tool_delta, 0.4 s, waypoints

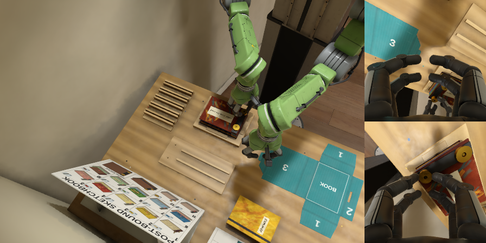R 140 941 529, 0 100 0, -86 0 -50, 22, tips 18 -18 147, 18 20 147, -18 14 146, -18 -15 146. L 176 897 330, 0 100 0, -100 0 7, 12, tips 18 14 131, 18 -14 131, -18 -14 131, -18 14 131. Base. Camera 1014, -8 89 45, 100 9 0

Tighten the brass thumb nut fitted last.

R502495501500500532499t500500499i500499500m500492500r500506500 L500500500500500500499t500500500i500500500m500500500r500500500 B500500500
